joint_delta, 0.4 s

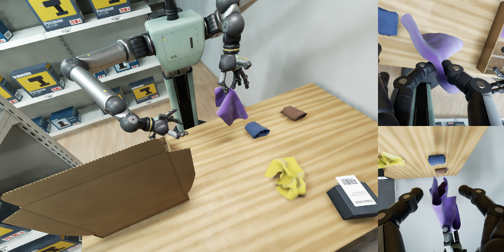R joints 111 58 -124 97 -27 48 -29, 560 -176 224, -1 82 -57, -100 -1 0, 50, tips 0 -35 145, 23 103 129, 0 33 146, -23 103 129. L joints 132 23 -109 98 -71 28 -93, 557 56 353, 20 -14 -97, 15 -97 17, 0, tips 0 8 146, 23 -84 142, 0 -9 148, -23 -84 141. Torso joints 735. Base. Camera 1072 -258 805, -65 15 -74, 35 93 -12

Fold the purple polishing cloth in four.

R499496502500500497503501t500499500i500500500m500501500r500500500 L499505498501501500496501t500491496i500500500m500513494r500499500 B489471500
